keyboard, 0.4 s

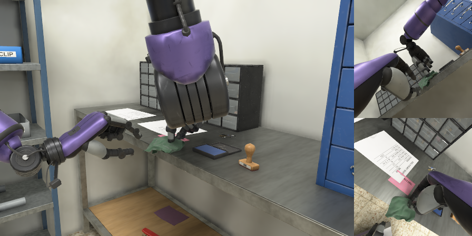R -4 294 977, -31 93 -21, 72 38 59, 0, tips 27 70 215, 29 96 217, 12 79 110, -17 75 98, -39 73 89. L -160 303 938, 72 43 55, -38 90 -21, 19, tips 26 -49 218, 31 -113 220, 8 -76 131, -18 -70 115, -37 -68 104. Camera 1207, 0 22 98, 100 -1 0

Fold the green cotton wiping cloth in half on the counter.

L> d14 f7 s15 k1 l1 index 1 0 0 middle -1 0 0
